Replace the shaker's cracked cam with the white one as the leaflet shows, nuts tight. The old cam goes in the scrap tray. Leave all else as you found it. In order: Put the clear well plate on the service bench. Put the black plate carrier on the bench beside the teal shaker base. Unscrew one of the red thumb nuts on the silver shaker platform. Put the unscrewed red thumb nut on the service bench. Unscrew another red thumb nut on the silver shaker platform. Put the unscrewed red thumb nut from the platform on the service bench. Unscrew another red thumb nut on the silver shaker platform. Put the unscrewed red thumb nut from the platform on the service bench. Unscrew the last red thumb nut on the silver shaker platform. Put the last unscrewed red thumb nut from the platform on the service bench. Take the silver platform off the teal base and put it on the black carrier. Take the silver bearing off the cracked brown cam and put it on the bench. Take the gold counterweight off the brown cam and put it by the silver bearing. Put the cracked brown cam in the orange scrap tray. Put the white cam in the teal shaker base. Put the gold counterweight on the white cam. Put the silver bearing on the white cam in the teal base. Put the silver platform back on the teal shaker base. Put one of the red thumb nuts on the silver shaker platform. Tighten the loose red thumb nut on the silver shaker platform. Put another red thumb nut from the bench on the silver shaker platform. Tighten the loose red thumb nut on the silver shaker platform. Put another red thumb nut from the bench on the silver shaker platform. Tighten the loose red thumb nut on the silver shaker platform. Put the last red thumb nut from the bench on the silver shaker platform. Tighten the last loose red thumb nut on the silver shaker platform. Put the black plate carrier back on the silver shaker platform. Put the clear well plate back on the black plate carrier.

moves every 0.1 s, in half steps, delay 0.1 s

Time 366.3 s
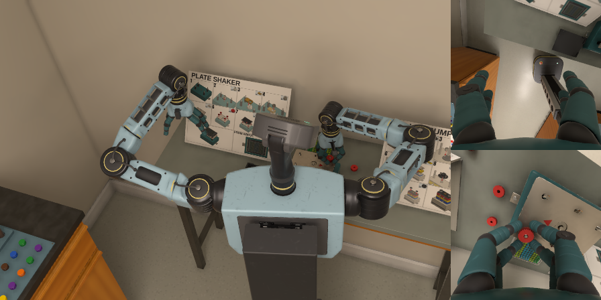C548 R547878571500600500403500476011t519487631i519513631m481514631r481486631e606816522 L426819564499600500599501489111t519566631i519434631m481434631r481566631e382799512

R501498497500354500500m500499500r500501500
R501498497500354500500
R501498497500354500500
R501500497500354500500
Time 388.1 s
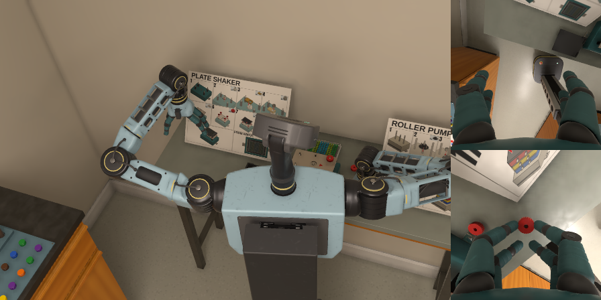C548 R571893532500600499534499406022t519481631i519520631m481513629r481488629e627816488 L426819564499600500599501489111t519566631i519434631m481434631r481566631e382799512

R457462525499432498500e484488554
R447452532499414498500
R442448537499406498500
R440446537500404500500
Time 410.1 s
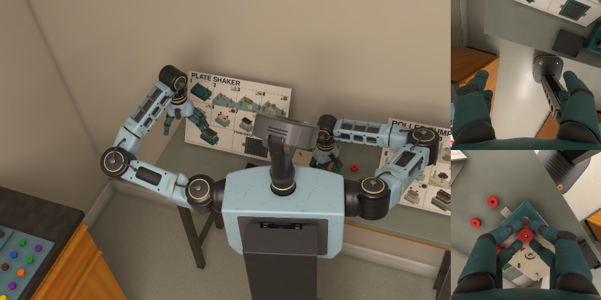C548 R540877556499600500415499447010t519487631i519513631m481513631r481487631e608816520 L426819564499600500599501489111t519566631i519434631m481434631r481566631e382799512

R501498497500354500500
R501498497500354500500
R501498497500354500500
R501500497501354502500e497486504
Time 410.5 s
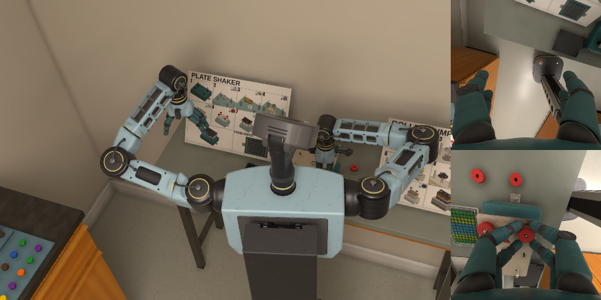C548 R540877555500600499484499401010t519487631i519513631m481514631r481486631e608815520 L426819564499600500599501489111t519566631i519434631m481434631r481566631e382799512

R501500497501354502500
R501498497501354502500
R501498497500354500500
R501498497502354499500
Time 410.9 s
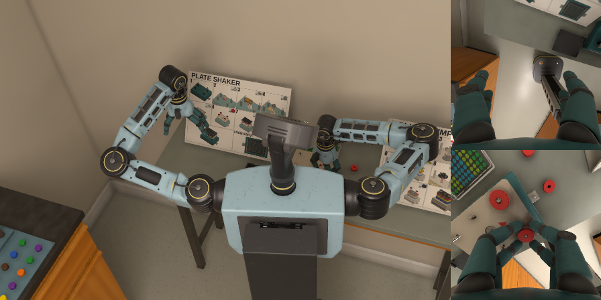C548 R541878555500600499564499423010t519487631i519513631m481514631r481486631e608813521 L426819564499600500599501489111t519566631i519434631m481434631r481566631e382799512

R502498499500354500500
R501500497500354500500
R501500497500354500500
R501500497501354502500e502492499
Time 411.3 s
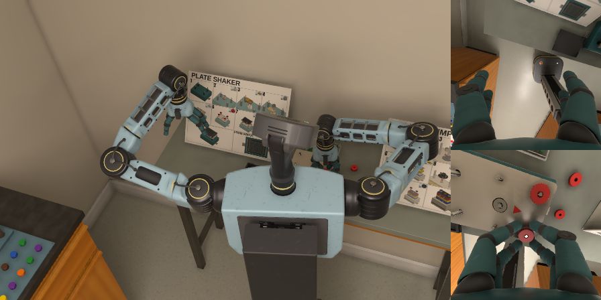C548 R541877555501600499600499499010t519487631i519513631m481514631r481486631e607812521 L426819564499600500599501489111t519566631i519434631m481434631r481566631e382799512

R503498496501354502500
R504498498500354500500
R501498497500354500500
R501500497500354500500
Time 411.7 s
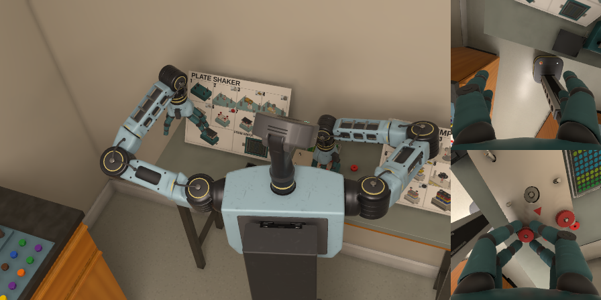C548 R542877556501600500566499575010t519487631i519513631m481514631r481486631e608811521 L426819564499600500599501489111t519566631i519434631m481434631r481566631e382799511

R501500497500354500500e495488504
R501500497500354500500
R501500497500352500500
R502498499500354500500
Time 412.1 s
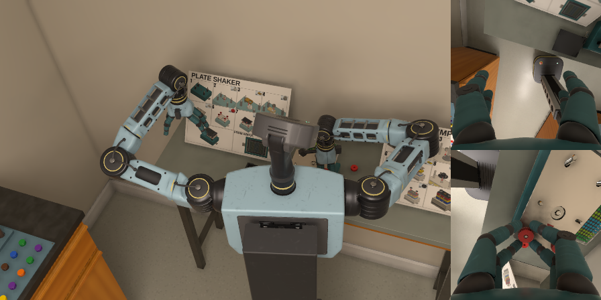C548 R541877556500600501487499599010t519487631i519513631m481514631r481486631e607809521 L426819564499600500599501489111t519566631i519434631m481434631r481566631e382799512

R502500499500380500500
R502500499500426500500
R501500497
R501500497500490500500
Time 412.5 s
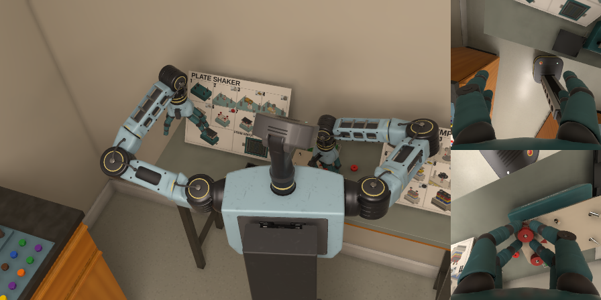C548 R541877557500600501425499566010t519487631i519513631m481514631r481486631e607809521 L426819564499600500599501489111t519566631i519434631m481434631r481566631e382799512

hold
hold
R501498497
Rt500505500i500496500m500495500r500505500
R501498497500502500500
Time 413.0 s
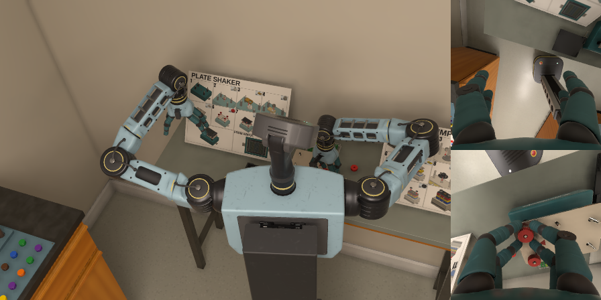C548 R541878557500600501422499562010t519487631i519513631m481514631r481486631e607809521 L426819564499600500599501489111t519566631i519434631m481434631r481566631e382799512

Ri500495500r500505500
Rt500505500i500495500m500495500r500505500
R501500497500502500500i500495500m500495500r500505500
R501500497500504500500t500502500i500497500m500497500r500503500
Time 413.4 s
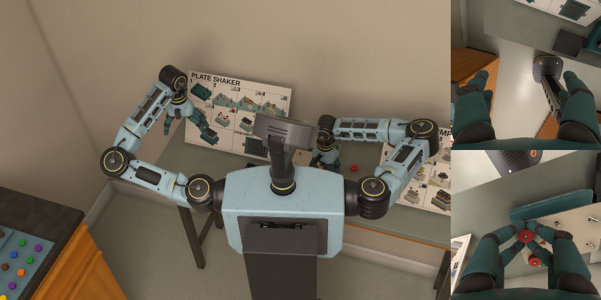C548 R541877557500600501422500563000t519492631i519509631m481509631r481491631e607809521 L426819564499600500599501489111t519566631i519434631m481434631r481566631e382799512

R501500497500508500500t500511494i500483491m500483491r500518491
R501500497500518500500t499521486i500469477m500469477r500532477
R501498497500538500500t499528480i500460466m500460466r500540466
R501498497500574500500r500540465
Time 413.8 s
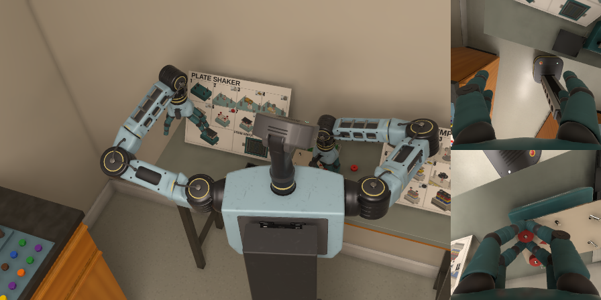C548 R541878557500600500427500568000t519496630i519506630m481505630r481495630e607809521 L426819564499600500599501489111t519566631i519434631m481434631r481566631e382799512

R501498497500610500500t500528480i500459464m500460464r500541463
R501498497500634500500t500529478i500458458m500459459r500542458e502502499
R501498497500644500500t500532474i500455451m500457452r500544451
R501498497502648499500t500532472i500455448m500456450r500545448
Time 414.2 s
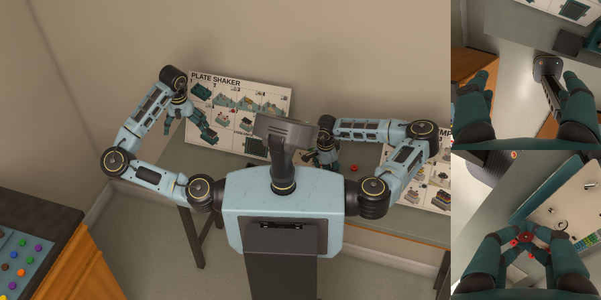C548 R541878556500600500470500595000t519498629i519505630m481503629r481496630e607810521 L426819564499600500599501489111t519566631i519434631m481434631r481566631e382799512

R501498497502648499500
R501498497502648499500
R501498497501648502500t499532473e498500501
R501498497501648502500
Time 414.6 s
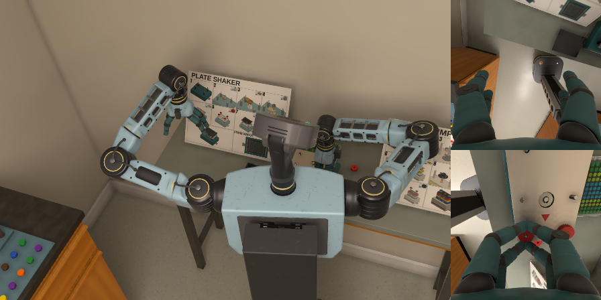C548 R542878556501600500553499585000t519498628i519505631m481503629r481496630e608811521 L426819564499600500599501489111t519566631i519434631m481434631r481566631e382799512

R501498497500648500500m500458452
R501498497500646500500t499528476m500459453
R501498497500646500500
R501498497500648500500m500459454r500546446
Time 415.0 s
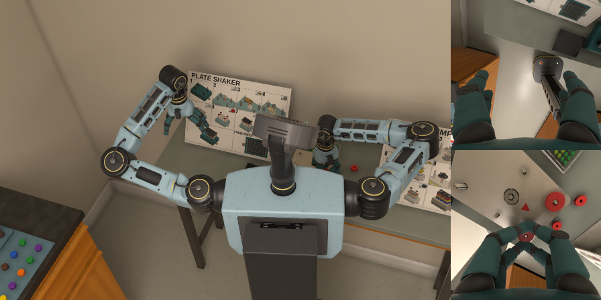C548 R542877555500600499599500514000t519501626i519505631m481500628r481495631e608811521 L426819564499600500599501489111t519566631i519434631m481434631r481566631e382799512

R501498497500648500500i500454447
R501498497500648500500
R502498499500648500500
R502498499500648500500i500453446e498502501
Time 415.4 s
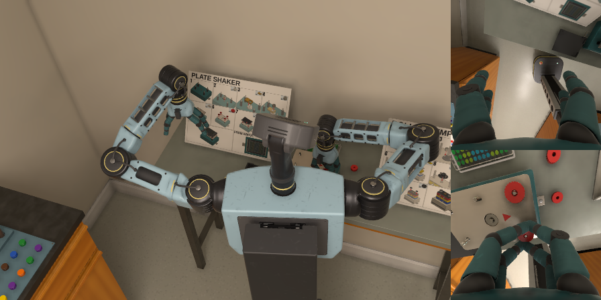C548 R541877555500600499575500434000t519501626i519506631m481500628r481494632e608813520 L426819564499600500599501489111t519566631i519434631m481434631r481566631e382799512

R501500497500648500500r500547445
R501500497499648498500
R501500497500646500500
R501500497500646500500
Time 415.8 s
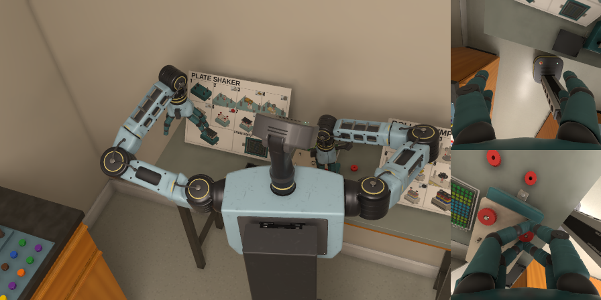C548 R540877555500600500487500401000t519501626i519507632m481500628r481493632e608815520 L426819564499600500599501489111t519566631i519434631m481434631r481566631e382799512

R501500497500648500500i500452445
R501500497500648500500r500548444e498506501
R502500499500648500500
R501500497500648500500
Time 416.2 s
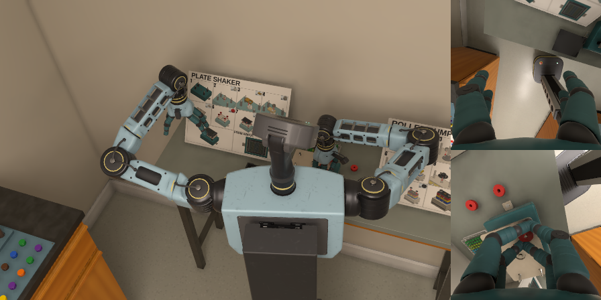C548 R540877556500600500416500445000t519501626i519507632m481500627r481493632e608816520 L426819564499600500599501489111t519566631i519434631m481434631r481566631e382799512

R501498497500640500500
R501500497500600500500
hold
hold
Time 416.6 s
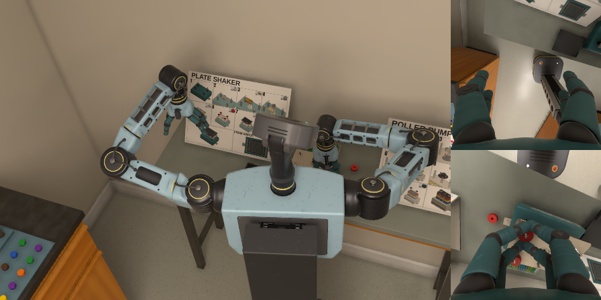C548 R540877556500600500401500511000t519501626i519507632m481500627r481493632e608817520 L426819564499600500599501489111t519566631i519434631m481434631r481566631e382799512

Rt500525481i500454453m500463462r500546453
Rt500521486i500458463m500467471r500542463
Rt500520487i500459465m500468473r500541465
Rt499517489i500462469m500471477r500538469
R501498497501494502500t499506497i500476484m500486491r500524484
R501498497501482502500t499491503i500497496m500506501r500503496
